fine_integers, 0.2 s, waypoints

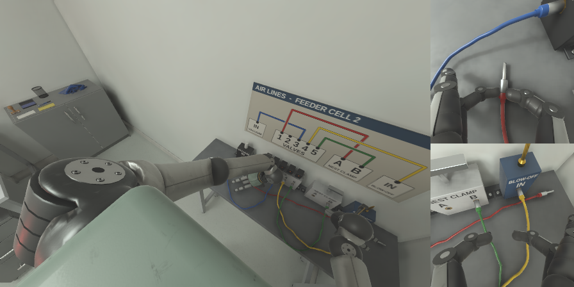R 580 -279 106, 50 -23 -83, -26 -96 10, 29, tips 0 -24 129, 23 103 129, 0 23 131, -23 102 129. L 578 163 6, 8 54 -84, 94 -32 -11, 7, tips 0 15 129, 23 -86 142, 0 -11 131, -23 -95 136. Base. Camera 118 45 807, 54 40 -74, 59 -81 0
58027,-27937,10556,28332,-3411,8220,2948,0,-2446,12883,2303,10297,12873,0,2272,13083,-2303,10242,12924,57840,16252,553,-21934,-15140,-5488,749,0,1466,12885,2303,-8563,14213,0,-1053,13113,-2303,-9520,13556,0,0,0

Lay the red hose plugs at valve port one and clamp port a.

58080,-27919,10532,28330,-3408,8212,2989,0,-2396,12936,2303,10290,12881,0,2259,13073,-2303,10249,12916,57893,16474,639,-21956,-15180,-5555,0,0,-381,11624,2303,-8768,14021,0,1760,10915,-2303,-8903,14012,13,0,1
